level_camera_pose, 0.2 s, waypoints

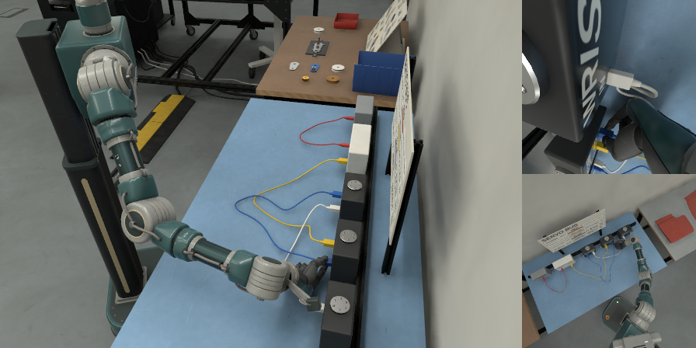R 129 799 642, 68 7 73, -4 100 -5, 0, tips 12 38 122, 16 58 126, 7 45 62, -10 44 56, -22 42 51. Base. Camera 845, -2 63 78, 100 3 0
R532700410568507573496600495000t500500500i500500500m500500500r500500500l500500500 B500500500

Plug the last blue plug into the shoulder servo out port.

R535698410568506573498600494000t508534482i509460477
